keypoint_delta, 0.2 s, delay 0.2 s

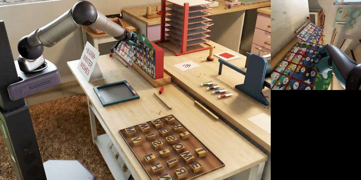R -3 578 1594, 73 60 33, -40 -1 92, 7, tips 15 31 125, 15 62 126, 6 44 74, -10 40 66, -21 39 60. Base. Camera 788, -1 49 87, 100 3 0

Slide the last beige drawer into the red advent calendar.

R513499505502500496498500504t500500500i500500500m500500499r500500499l500500500 B500500500
